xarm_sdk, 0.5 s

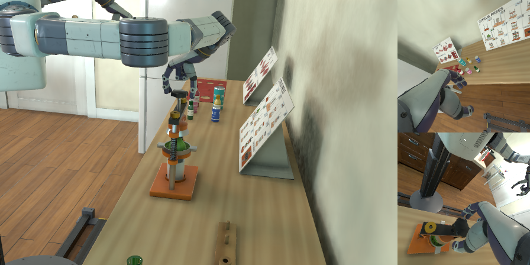R 485 -234 313, 1 1 -100, -58 81 0, 68, tips 15 5 125, 24 88 126, 6 88 125, -10 40 66, -22 39 60. L 471 328 383, 0 1 -100, -100 0 0, 52, tips 15 -13 124, 24 -80 125, 7 -80 125, -10 -40 66, -21 -39 60. Base. Camera 34 -1243 636, 43 82 -38, 90 -44 7
right.set_servo_cartesian([485.3, -234.1, 312.5, 179.8, 0.6, -144.4])
right.set_gripper_position(604)
right.move_thumb(15.4, 4.9, 124.6)
right.move_index(24.0, 88.1, 125.7)
right.move_middle(6.1, 88.1, 125.3)
right.move_ring(-10.1, 39.9, 66.0)
right.move_little(-21.6, 39.1, 59.8)
left.set_servo_cartesian([470.7, 328.0, 382.8, -179.7, 0.3, -90.1])
left.set_gripper_position(463)
left.move_thumb(14.7, -12.8, 124.4)
left.move_index(23.8, -80.0, 125.4)
left.move_middle(6.6, -80.1, 125.3)
left.move_ring(-9.7, -40.2, 65.7)
left.move_little(-21.0, -38.6, 59.9)
base.move(0.0, 0.0, 0.0)

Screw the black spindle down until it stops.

right.set_servo_cartesian([484.8, -233.9, 311.8, 179.9, 0.0, -81.1])
right.set_gripper_position(605)
right.move_thumb(15.4, 5.0, 124.6)
right.move_index(24.0, 87.9, 125.7)
right.move_middle(6.1, 88.9, 125.2)
right.move_ring(-10.1, 39.8, 66.0)
right.move_little(-21.3, 39.1, 59.9)
left.set_servo_cartesian([470.7, 328.2, 382.7, -179.7, 0.3, -90.1])
left.set_gripper_position(465)
left.move_thumb(14.7, -12.9, 124.4)
left.move_index(24.3, -79.9, 125.4)
left.move_middle(6.5, -80.2, 125.2)
left.move_ring(-9.8, -40.1, 65.5)
left.move_little(-20.7, -38.6, 60.0)
base.move(0.0, 0.1, 0.0)
